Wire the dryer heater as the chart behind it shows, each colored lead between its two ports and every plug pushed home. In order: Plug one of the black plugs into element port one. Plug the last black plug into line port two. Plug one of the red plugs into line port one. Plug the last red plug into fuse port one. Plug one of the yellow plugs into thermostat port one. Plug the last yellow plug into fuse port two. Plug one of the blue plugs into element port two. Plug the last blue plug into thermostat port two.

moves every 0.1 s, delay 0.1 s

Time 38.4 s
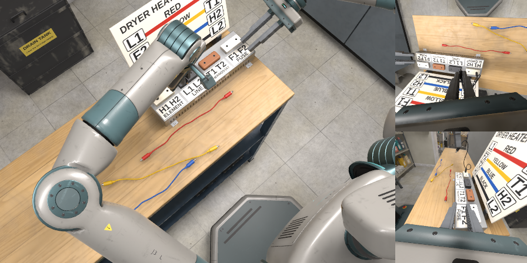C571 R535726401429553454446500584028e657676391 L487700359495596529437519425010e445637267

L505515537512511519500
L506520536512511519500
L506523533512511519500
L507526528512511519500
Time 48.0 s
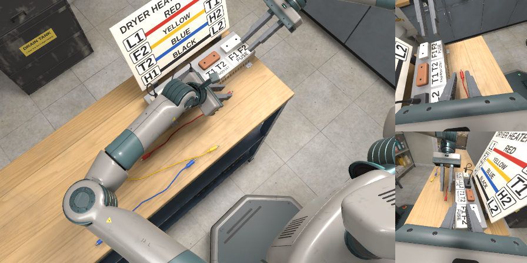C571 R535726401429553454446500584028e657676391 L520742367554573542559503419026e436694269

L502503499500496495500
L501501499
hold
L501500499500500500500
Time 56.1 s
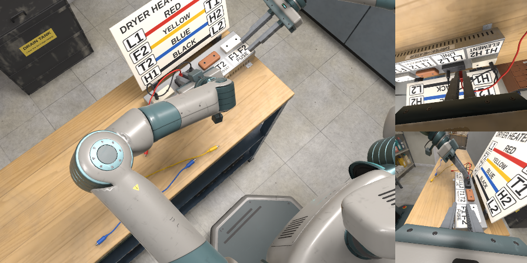C571 R535726401429553454446500584028e657676391 L484730374460571558418500443010e452648283

hold
L500500499
hold
L501501499
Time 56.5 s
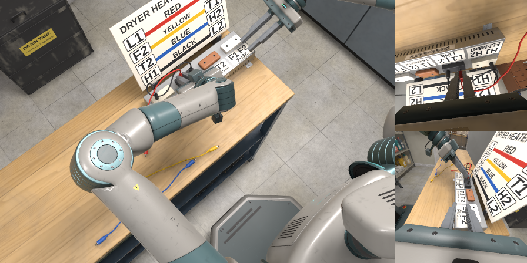C571 R535726401429553454446500584028e657676391 L484730374460571558418500443010e452649283

L501502499
L500504498
L500505498
L500506499
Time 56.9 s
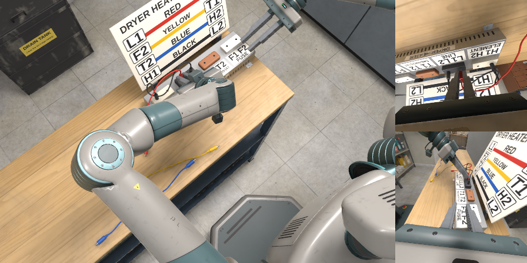C571 R535726401429553454446500584028e657676391 L484731374459570558418500443011e452649283

L500507499
L500508499
L500510499
L500510499
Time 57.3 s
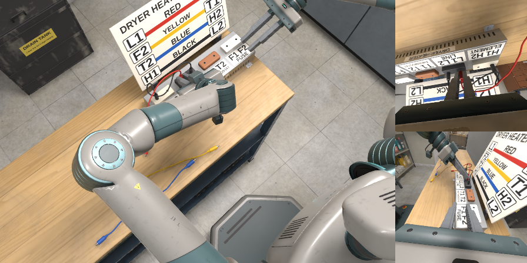C571 R535726401429553454446500584028e657676391 L484732374459570559418500443011e453650284

L500510499
hold
hold
hold
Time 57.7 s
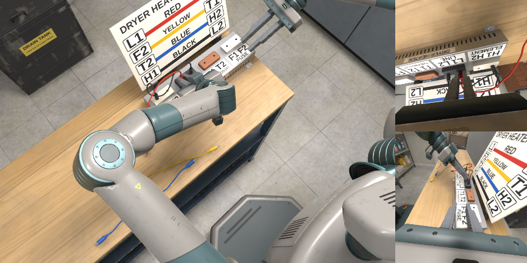C571 R535726401429553454446500584028e657676391 L484732374459569559418500443011e453651284

L500506498
L500504498
L500502498
L501500499
L501498499
L501497499
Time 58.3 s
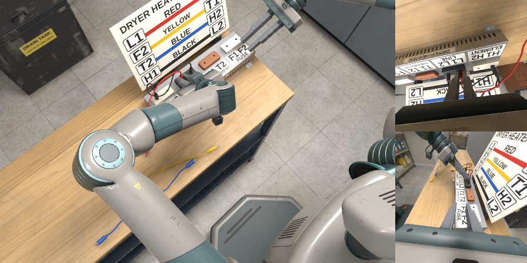C571 R535726401429553454446500584028e657676391 L484732374459570558418500443011e453650284

hold
hold
hold
L501498499501500500516
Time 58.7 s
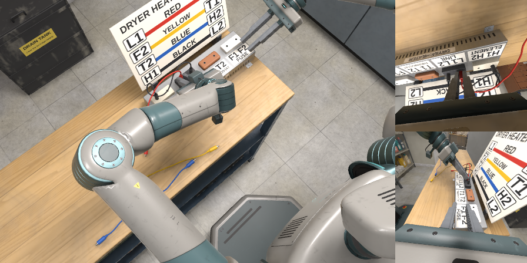C571 R535726401429553454446500584028e657676391 L484732374460571558418500443011e453650284

L501499499
L500501498
L499501498500500500500
L501498496
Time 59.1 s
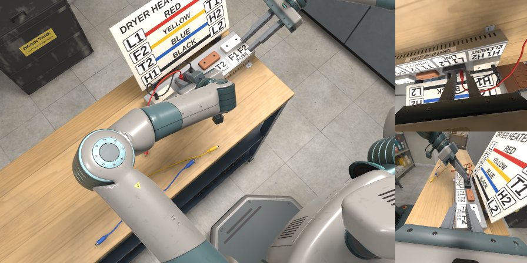C571 R535726401429553454446500584028e657676391 L484732375460571558418500443027e453650284

L504493493499500499500
L509486487498500498500
L513480481496499497500
L512477474493498494500e499477488
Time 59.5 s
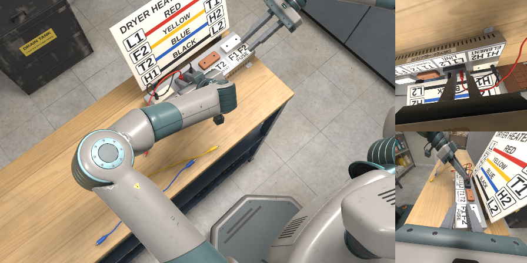C571 R535726401429553454446500584028e657676391 L486729371461573556418500443027e453647283

L509478468489498490500
L501483464486497487500
L497488462484497485500
L492493462483496484500
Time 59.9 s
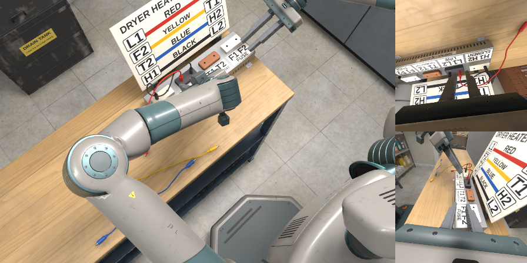C571 R535726401429553454446500584028e657676391 L488724362467582547420502440027e449641275

L491495463482496483500
L490496464482496483500
L489497463482497483500
L487497463482497483500
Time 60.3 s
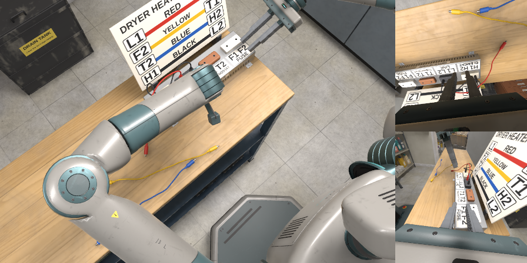C571 R535726401429553454446500584028e657676391 L485722351482594528423504436027e442642267

L486498463482497484500
L485498464482496484500e485513483
L485499465482496484500
L483500466483496484500
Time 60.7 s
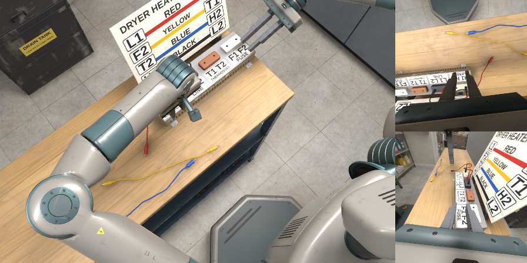C571 R535726401429553454446500584028e657676391 L479721338502600505427505432027e437646260

L481502467483497483500
L477505469483497483500
L475508472482497484500
L472510476482496484500
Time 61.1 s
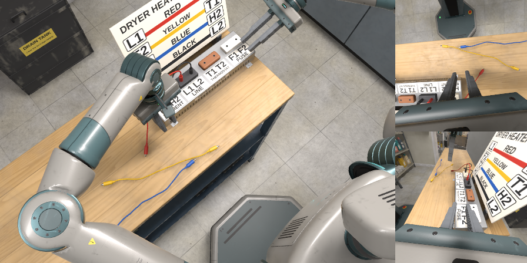C571 R535726401429553454446500584028e657676391 L472723328521597486430505428027e432654256

L470512478483497485500e496526505
L469514480484497485500
L469516482485497486500
L472515485487497488500
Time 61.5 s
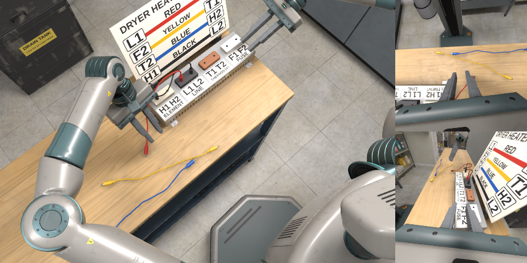C571 R535726401429553454446500584028e657676391 L462727322538587469434502425027e430662257

L477513488489498491500
L483509491492499494500
L489505494495499496500
L493503496497500498500
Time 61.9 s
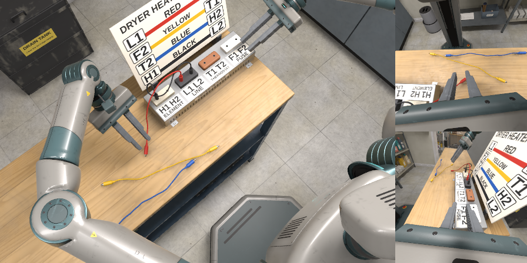C571 R535726401429553454446500584028e658676391 L456731319547580461436500424027e431669260

hold
hold
L500499498500500500500
hold
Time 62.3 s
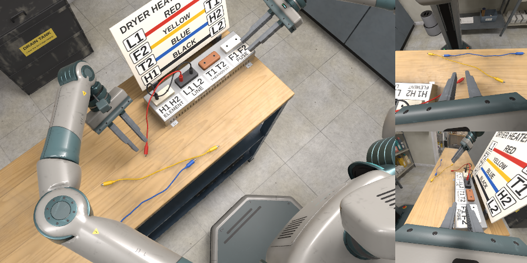C571 R535726401429553454446500584028e657676391 L455731318547579460436500424027e431669260

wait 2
L500500499501502500500
L501502499502505501500
L501504499503510502500
L501506499505515502500e505497509
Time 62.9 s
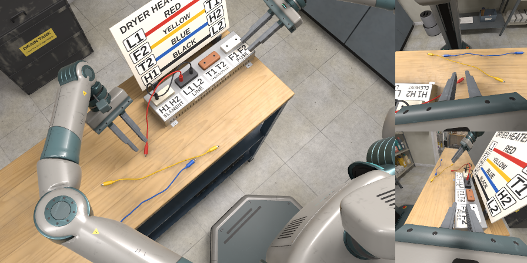C571 R535726401429553454446500584028e657676391 L455732318545580459432501427027e431669261

L501507499506519502500
L501508499507522503500
L501509498508523503500
L501509499508524503500
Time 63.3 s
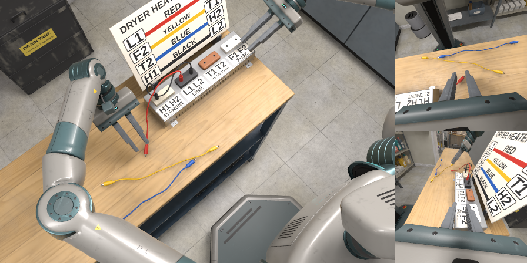C571 R535726401429553454446500584028e657676391 L455735319533584456417503444027e432668263

L501509499508524503500
L501509499508524503500
L501510500508524503500
L501509500508523503500
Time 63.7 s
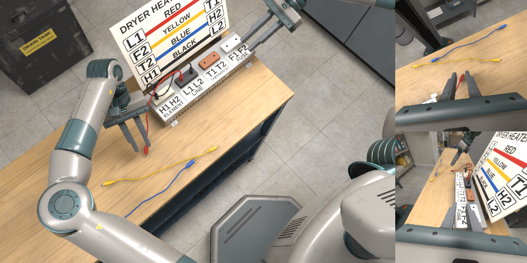C571 R535726401429553454446500584028e657676391 L455738319520588457406504466027e433668263

L501509501508523503500e500497500
L501508500508523503500
L501508501508523503500
L501508500507521503500
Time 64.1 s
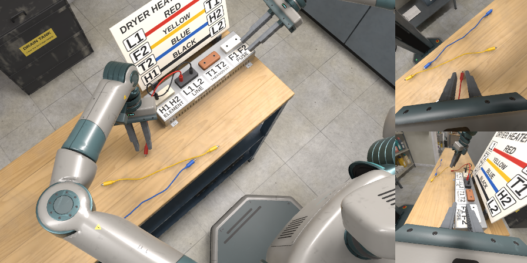C571 R535726401429553454446500584028e657675391 L456741319505592461400503493027e432667263

L501506501506516502500
L501503500504511501500
hold
L500500499
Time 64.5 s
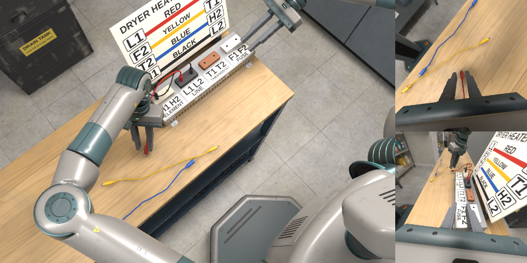C571 R535726401429553454446500584028e657675391 L456743320497594467401500512027e432667262

hold
hold
L500502498
L500505498500501500500
L500508498
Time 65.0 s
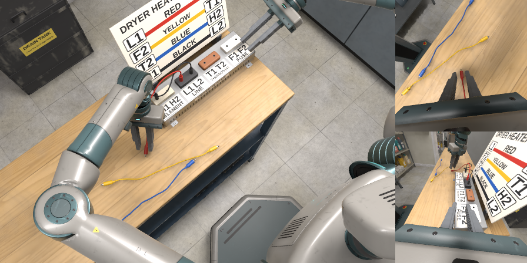C571 R535726401429553454446500584028e657675391 L456744320496594467401501512027e432667261

L500509499500501501500
L500510499500501501500
L500510498
L499510498500501500500
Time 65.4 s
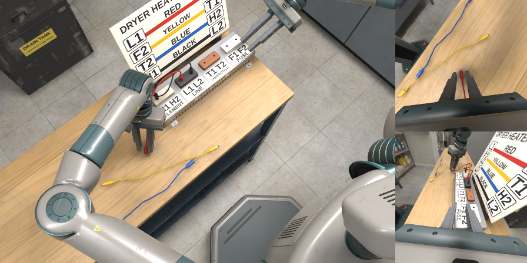C571 R535726401429553454446500584028e657675391 L456748320495594467401500514027e432669262

L499508498
hold
hold
hold
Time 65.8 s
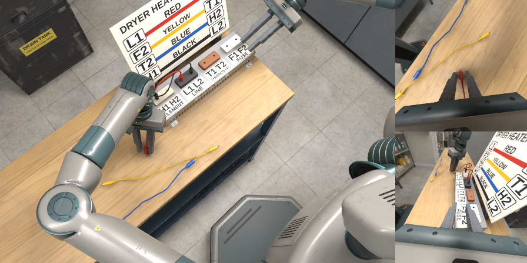C571 R535726401429553454446500584028e657675391 L456749320495594467401500514027e432671262

L501499498500500500473
hold
hold
L500499499
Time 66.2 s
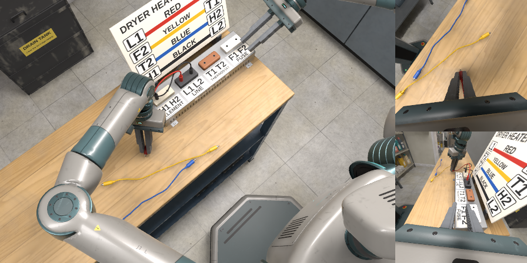C571 R535726401429553454446500584028e657675391 L456749320495594467401500514010e432671262

hold
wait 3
L500497499501500500500
R501498500 L501493500502500500500
R503498501 L502486501503499501500
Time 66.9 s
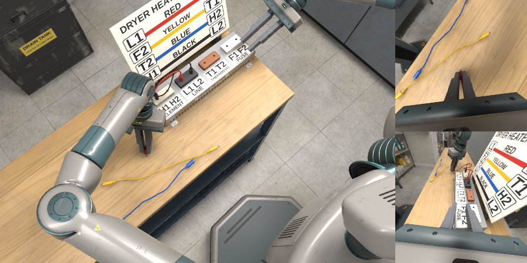C571 R535726401429553454446500584028e657675391 L456749320495595468401500514010e431670262

R504498502 L504478503504498501500
R506499503 L507469506505497501500e502480498
R507500504 L510461509507497501500
R508500505 L513453513509496501500
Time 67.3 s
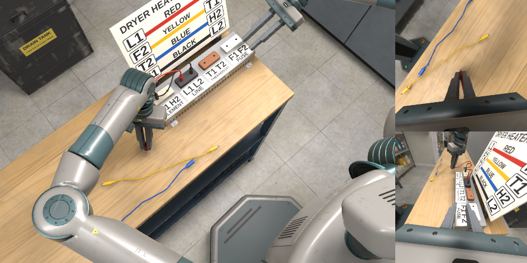C571 R537726402429553454446500584028e658676391 L458740322495596473401498511010e432664261

R509499506 L515448517511495501500
R510499507 L517446521512494502500
R510499508 L519445525513493502500
R511499509 L523447528513493502500e514469507
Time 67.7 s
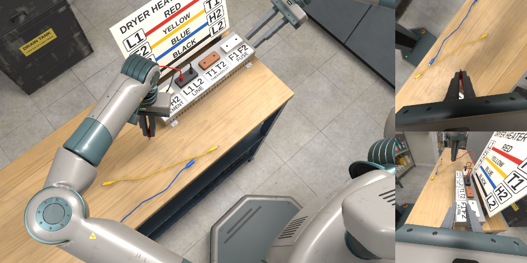C571 R540726405429553454446500584028e659676390 L464721330494599487400494503010e433655260

R512499509 L526448531513493502500
R512499509 L529451534514494502500
R512498509 L532453537514494502500
R512499509 L533456538514493502500
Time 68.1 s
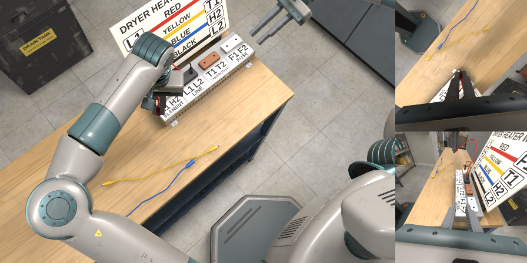C571 R544726408429553454446500584028e661677390 L472707340492600500400492496010e439645264

R512499510 L533460540514493502500
R512500509 L533464542515493502500e525478521
R511500509 L533470544516493503500
R511499509 L534478546517493503500
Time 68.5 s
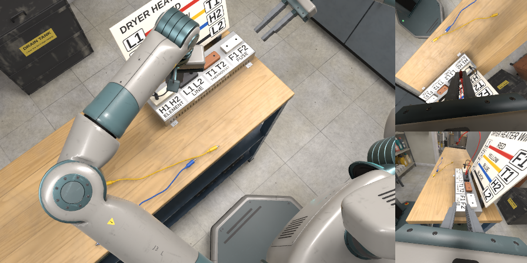C571 R548726412429553454446500584028e662678389 L485694356488598517402491485010e448637271

R511499508 L535486547517492503500
R511500509 L536495548517492503500
R512500508 L536503548517492502500
R512500508 L536511547517493502500
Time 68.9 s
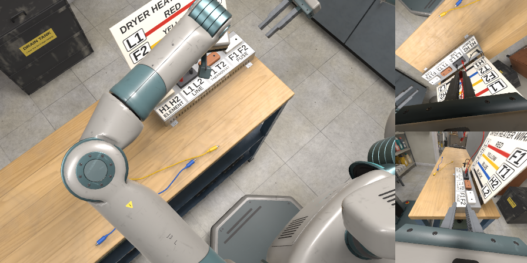C571 R552727416429553454446500584028e662678389 L496692372483593533404491474010e457635279

R513500508 L536516547517493502500
R512500507e498498501 L535520546517493503500
R512499508 L534523546516493503500
R512499509 L533527545516493503500
